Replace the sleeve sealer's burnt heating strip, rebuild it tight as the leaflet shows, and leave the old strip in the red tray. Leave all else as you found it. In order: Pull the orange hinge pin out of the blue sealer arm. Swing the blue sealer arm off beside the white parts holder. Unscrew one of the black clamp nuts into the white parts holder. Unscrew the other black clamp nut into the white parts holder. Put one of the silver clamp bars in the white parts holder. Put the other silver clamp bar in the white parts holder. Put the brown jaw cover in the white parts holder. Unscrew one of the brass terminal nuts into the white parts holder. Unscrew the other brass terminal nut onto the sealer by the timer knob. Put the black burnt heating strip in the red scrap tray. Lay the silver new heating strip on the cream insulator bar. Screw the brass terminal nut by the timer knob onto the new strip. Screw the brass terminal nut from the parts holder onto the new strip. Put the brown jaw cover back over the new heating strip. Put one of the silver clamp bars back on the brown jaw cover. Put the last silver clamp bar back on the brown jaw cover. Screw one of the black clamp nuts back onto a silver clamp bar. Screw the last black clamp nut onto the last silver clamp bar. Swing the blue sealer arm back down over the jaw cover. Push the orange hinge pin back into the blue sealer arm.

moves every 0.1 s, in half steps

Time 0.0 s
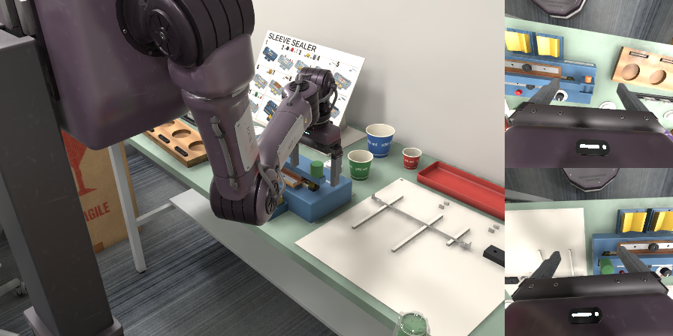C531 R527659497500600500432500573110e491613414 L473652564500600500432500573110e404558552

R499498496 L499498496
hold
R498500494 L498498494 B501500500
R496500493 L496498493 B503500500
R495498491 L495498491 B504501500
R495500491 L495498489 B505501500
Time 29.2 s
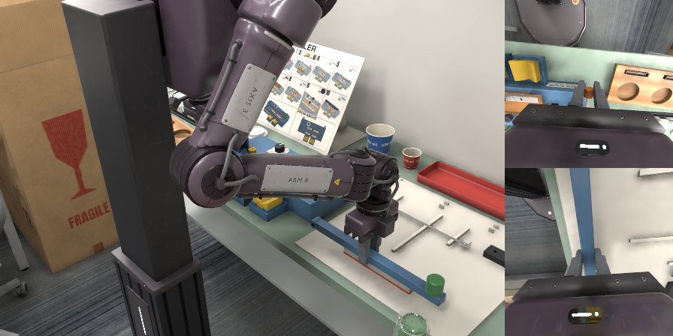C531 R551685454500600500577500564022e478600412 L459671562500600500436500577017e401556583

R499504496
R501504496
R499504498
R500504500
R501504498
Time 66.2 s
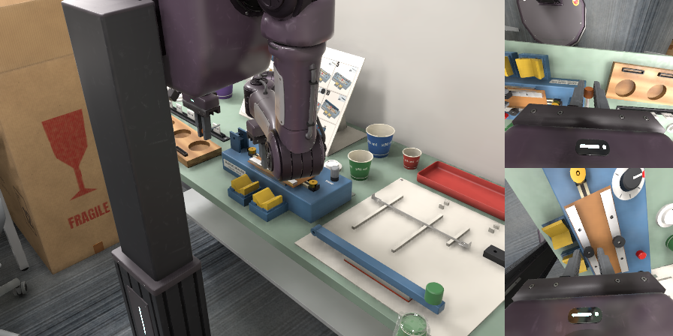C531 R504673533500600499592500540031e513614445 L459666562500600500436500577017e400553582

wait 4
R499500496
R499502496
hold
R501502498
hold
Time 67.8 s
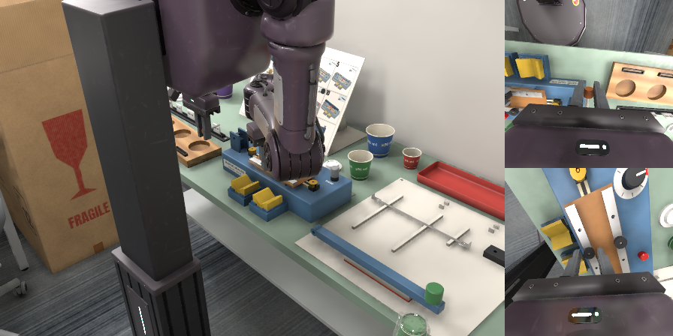C531 R504674533500600499592500540031e513614445 L459666562500600500436500577017e400553582

R499506498
R501506496
R501504496
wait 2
R499498498500500500469
hold
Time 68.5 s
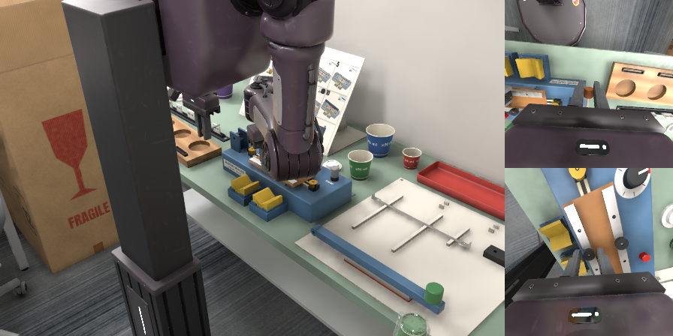C531 R504676533500600499592500540031e512614445 L459666562500600500436500577017e400553582

hold
R501498496
hold
hold
hold
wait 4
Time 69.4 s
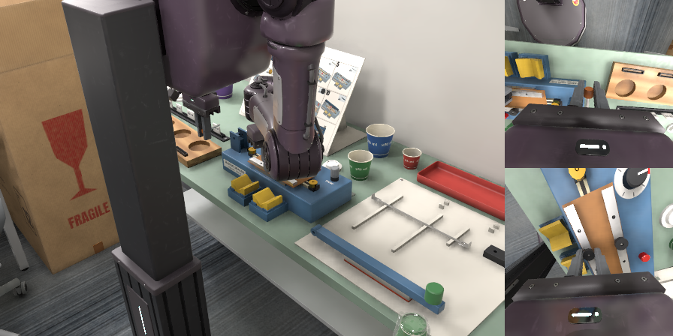C531 R504676533500600499592500540021e512614445 L459666562500600500436500577017e400553582

R499498496500488500500
R499496496500476500500
R499498496501464502500
R499498496501452502500
R499498496500448500500
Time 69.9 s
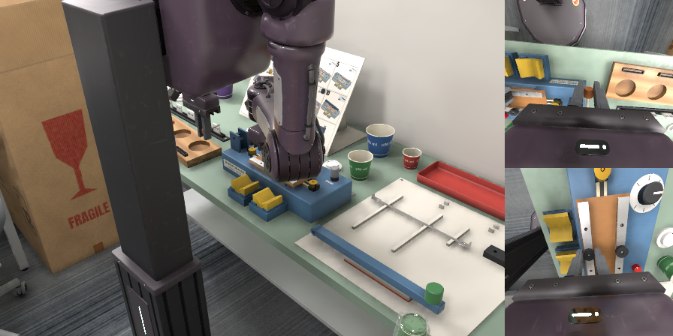C531 R504676533500600500575500567021e513614444 L459666562500600500436500577017e400553582

R499498496500448500500
R499498496500448500500
R499498498500448500500
R499498496500448500500
R499498496500450500500
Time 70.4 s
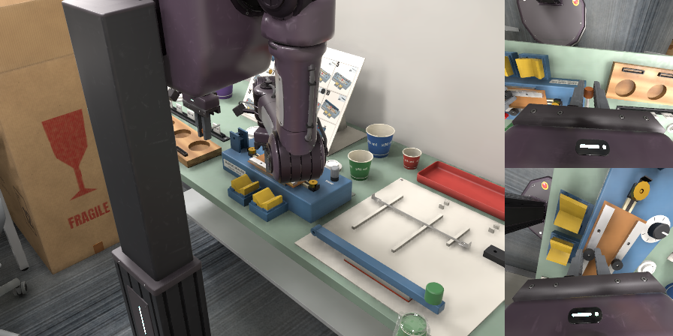C531 R504676533500600500534500594021e513614443 L459666562500600500436500577017e400553582

R499496496500458500500
R499496498500470500500
R499496498500484500500
hold
hold
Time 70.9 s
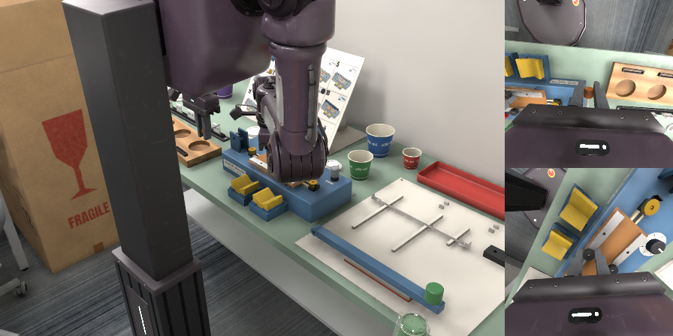C531 R504676533500600500515500599021e514614443 L459666562500600500436500577017e399553582

R499496496500480500500
R499496496500454500500
R499496496500426500500
R499496496500406500500
R499496496500398500500
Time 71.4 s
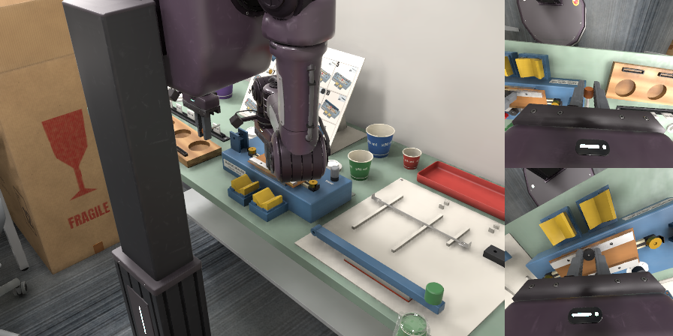C531 R504676533500600500455500589021e514614443 L459666563500600500436500577017e399553582

R499496496500396500500
R499496496500396500500
R499498496500396500500
R499498496500396500500e506496527
R499496496500396500500
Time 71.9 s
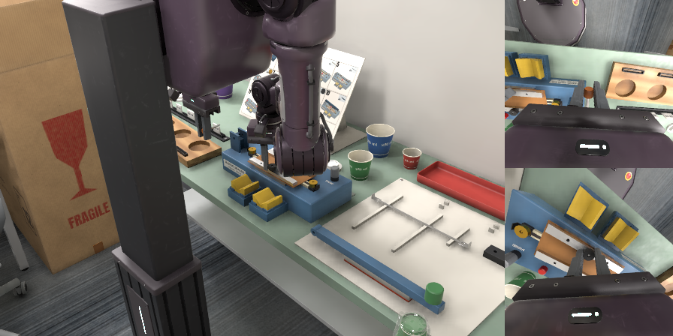C531 R504676533500600500400500510021e516614447 L459666562500600500436500577017e399553582

R499498496500396500500
R499498496500396500500
R499498496500396500500
R499498496500396500500
R499498496500396500500e514492525
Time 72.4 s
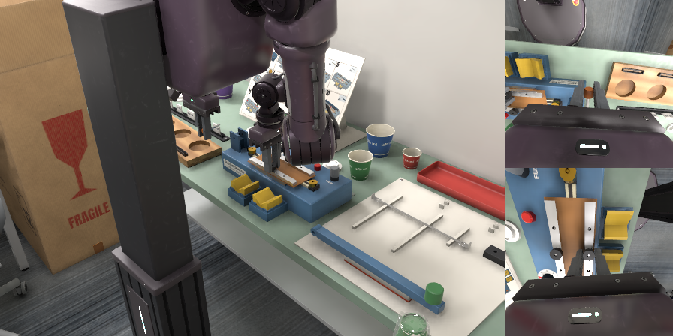C531 R504676533500600500438500421021e520612454 L459666562500600500436500577017e399553582

R499498496500398500500e503496511
R501498496500396500500e497498505
R501498496500396500500e496500501
R501498496500396500500e496500501
R501498496500400500500e499498504
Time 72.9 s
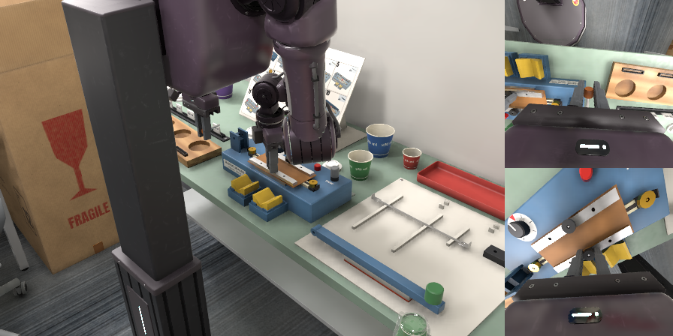C531 R504676533500600500532500405021e520612455 L459666562500600500436500577017e399553582

R501498496500418500500e502498506
R501498496500442500500e501500504
R501498496500470500500
hold
hold
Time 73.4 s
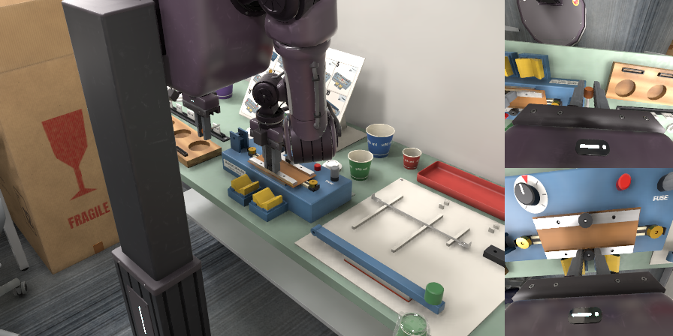C531 R504676533500600500564500423021e521612455 L459666562500600500436500577017e400553582

R501498496500478500500e499500502
R501498496500452500500e498500501
R501498496500426500500e498500501
R501498496500406500500e498500501
R501498496500398500500e498500501
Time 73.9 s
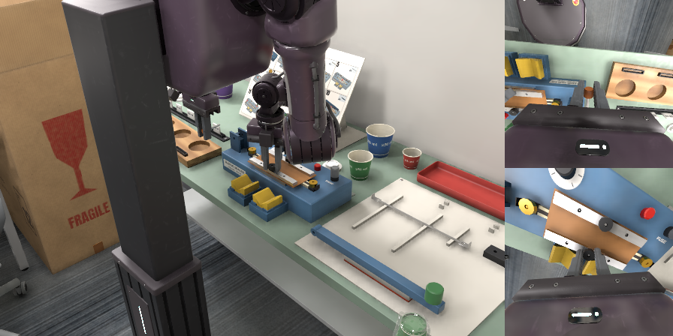C531 R504676533500600500597500476021e520612455 L459666562500600500436500577017e400553582

R501498496500396500500e501500504
R499498496500396500500e502500506
R499498496500400500500e501500504
R499498496500416500500
R499498496500440500500
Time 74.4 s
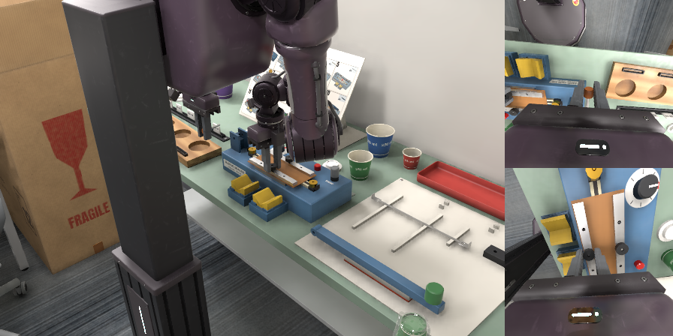C531 R504676533500600500580500560021e521612456 L459666562500600500436500577017e400553582

R499498496500468500500
hold
hold
R499496496e489502497
R499494496
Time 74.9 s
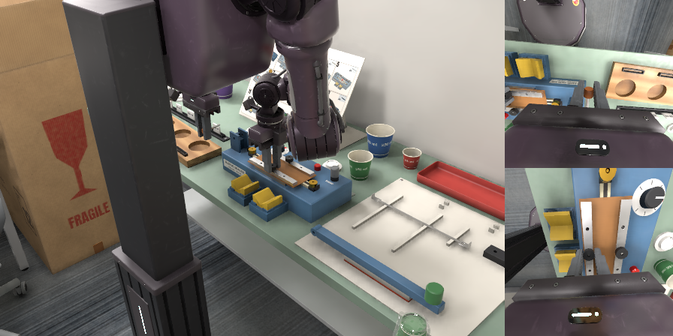C531 R504676533500600500574500567021e522611457 L459666562500600500436500577017e399553582

hold
hold
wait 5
R499498496500500500500 L499494496
hold
hold
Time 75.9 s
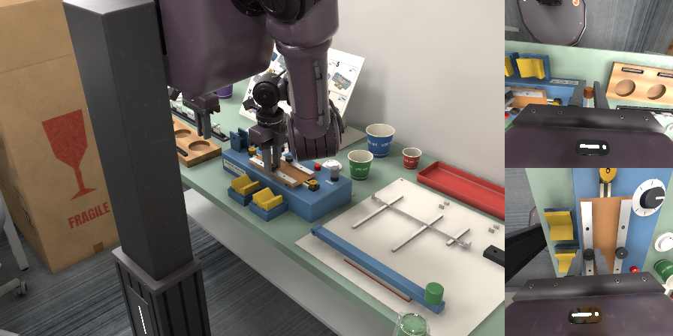C531 R504676533500600500574500567021e522611456 L459665562500600500436500577017e399553582

L501498498
R499498498500500500500 L501492498
hold
hold
hold
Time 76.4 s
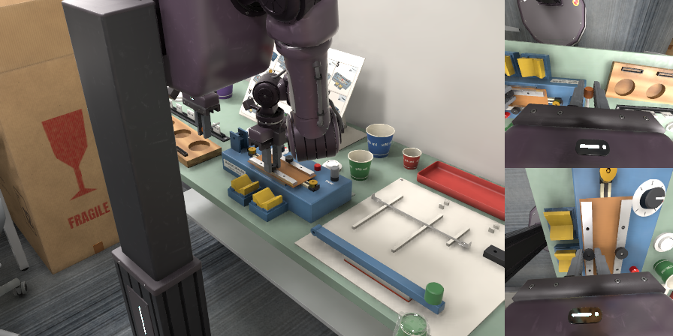C531 R504676533500600499574500567021e522611457 L459664562500600500436500577017e399553582

R499498498500500500515
R499498498500500500509
hold
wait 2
R501500496
hold
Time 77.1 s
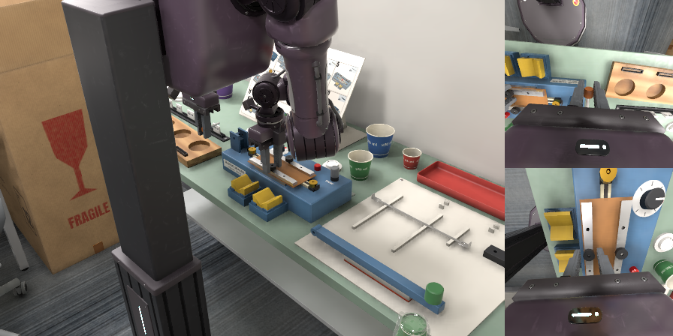C531 R504676533500600499574500567030e522611457 L459664562500600500436500577017e399553582

R501496496500502500500
hold
hold
R499498496500504500500
R499498496500522500500
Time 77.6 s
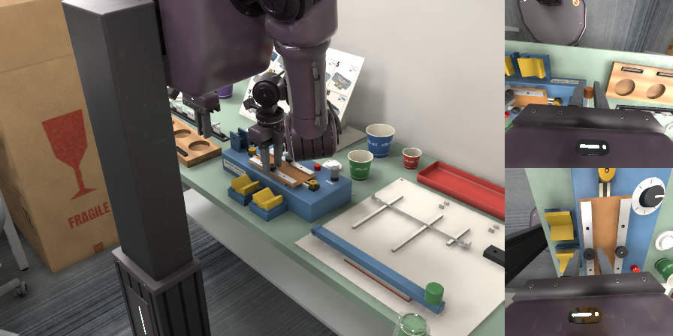C531 R504675533500600499575501566030e521611456 L459664562500600500436500577017e399553582

R499498498502546499500
R499498498502574499500
R501500498500594500500
R501500496500602500500
R499498496502604499500
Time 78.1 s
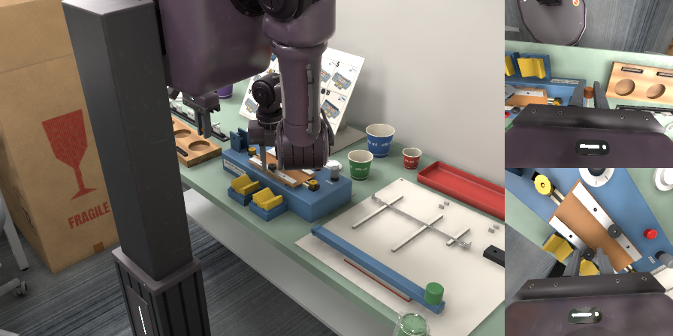C531 R504675533500600499599500489030e517613451 L459664562500600500436500577017e399553582

R499498498502604499500
R499498498500602500500
R501498498500602500500
R499500496499604498500
R499498496501604498500
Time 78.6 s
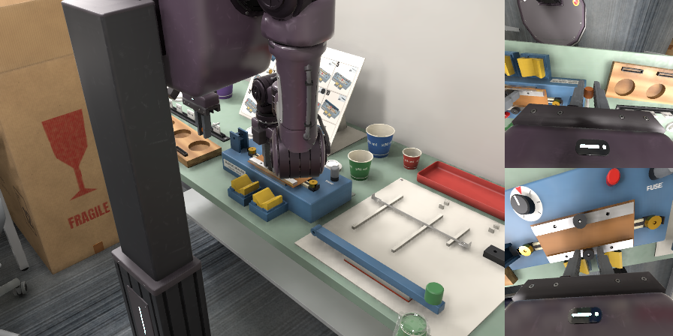C531 R503675533500600500545500410030e515614446 L459664562500600500436500577017e399553582

R499498498502604499500
R499498498500602500500
R499500498500602500500
R499500498500604500500
R499500496500604500500
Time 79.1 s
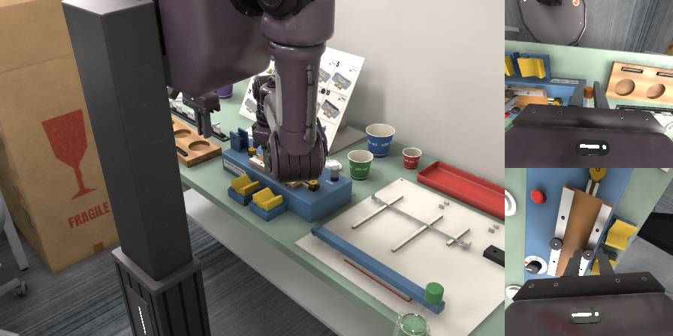C531 R504675533500600500449500414030e514614443 L459664562500600500436500577017e399553582

R499498496499604498500
R501498496499604498500
R501500498500604500500
R499500498500602500500
R499498498500602500500e491498519
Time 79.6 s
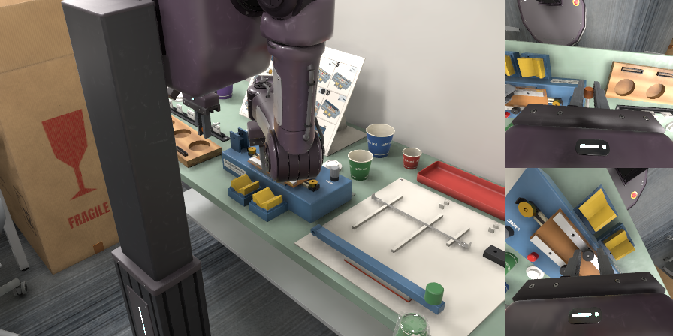C531 R504675533500600500400500496030e512614444 L459664562500600500436500577017e399553582

R502498499501604498500
R499498498499604498500
R499500498500602500500
R499498498500604500500
R501498496500604500500e490496516
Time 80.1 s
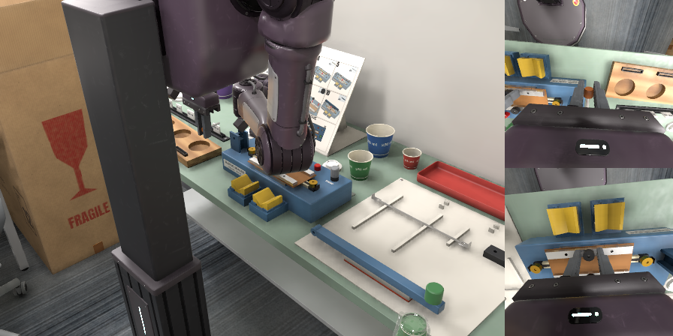C531 R504675533500600500443500582030e509613449 L459664562500600500436500577017e399553582

R501498498500602500500e497498505
R501500496500604500500e499498502
R501500496499604498500e499498504
R499498498500604500500e501500504
R499498498500604500500e501500502
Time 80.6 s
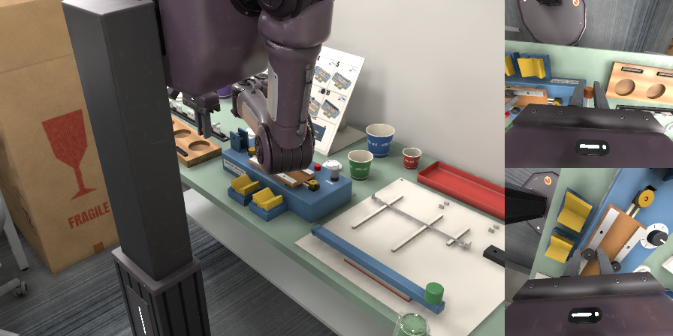C531 R504675533500600499529501596030e509613449 L459664562500600500436500577017e399553582

R499500498500600500500e497498503
R501500498502582499500
R501498496502560499500e498500501
R499498496500532500500
hold
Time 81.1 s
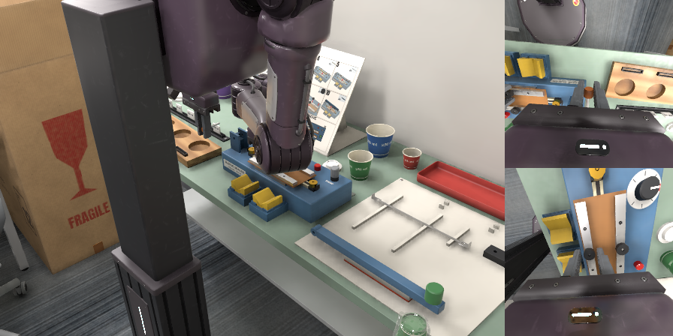C531 R504675533500600500582500557030e508613449 L459664562500600500436500577017e399553582

hold
R499498498500500500470
hold
hold
hold
hold
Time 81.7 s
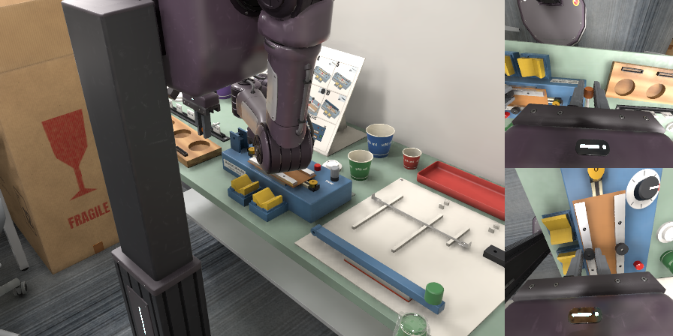C531 R504675533500600500582500557021e509613450 L459664562500600500436500577017e399553582

hold
hold
hold
R499498496500476500500
R499498496500452500500
R499498496500426500500
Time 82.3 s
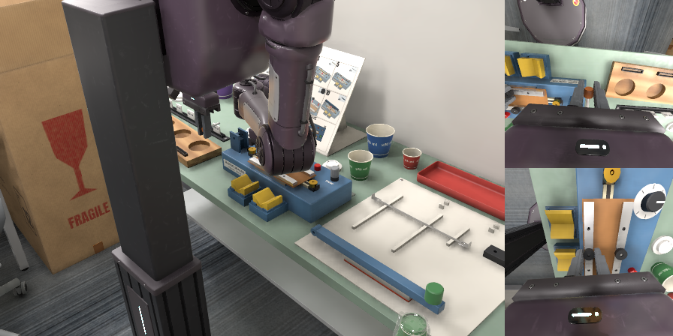C531 R504675533500600500565500576021e509613449 L459664562500600500436500577017e399553582

R499498496500406500500
R499498496500396500500
R499498496500394500500
R499498496500394500500
R499498496500396500500
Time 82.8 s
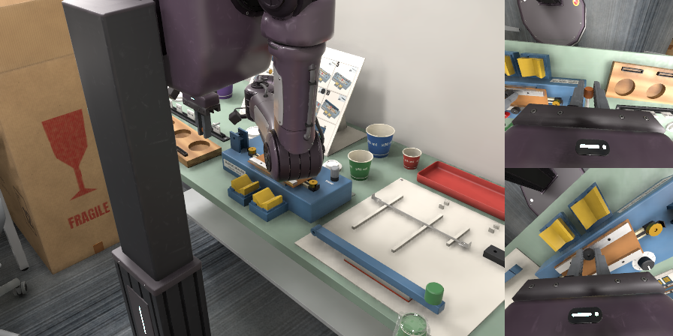C531 R504675533500600500474500596021e512614444 L459664562500600500436500577017e399553582

R499498496500396500500
R499498496500394500500
R499498496500394500500
R499498496500396500500
R499498496500396500500
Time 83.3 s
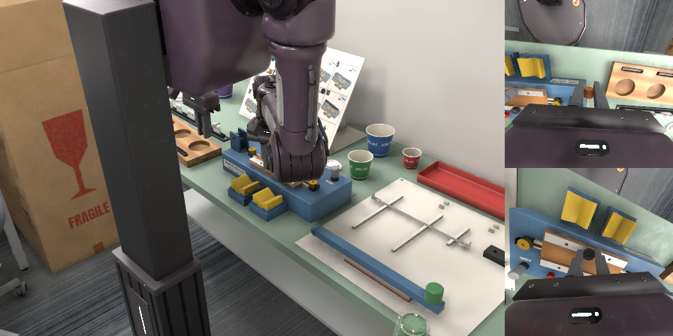C531 R504675533500600500404500529021e514614443 L459664562500600500436500577017e399553582

R499498496500396500500
R499498496500396500500
R499498496500396500500
R499498496500396500500
R499498496500396500500
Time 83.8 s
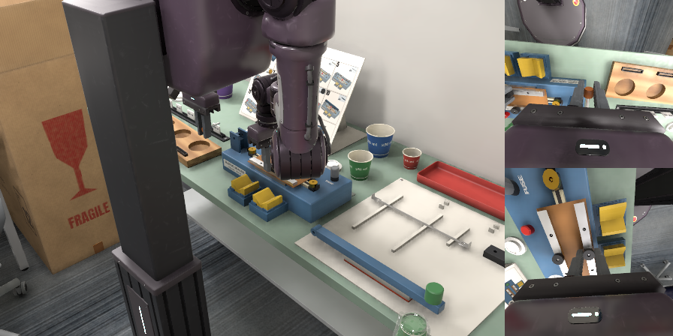C531 R504675533500600500418500443021e515614445 L459664562500600500436500577017e399553582

R499498496500396500500
R501498496500396500500
R499498496500396500500e514494531
R499498496500396500500
R499498496500396500500
